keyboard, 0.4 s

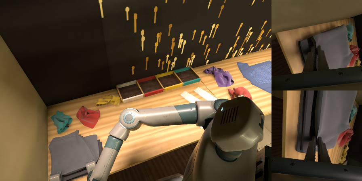R -273 1038 370, -33 70 63, -24 -71 66, 7. L -446 1039 308, -32 70 64, -13 -70 70, 7. Base. Camera 1097, -1 73 68, 100 1 0

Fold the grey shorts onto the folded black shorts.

R> d7 f4 s12 x2 L> d6 f4 s13 x2
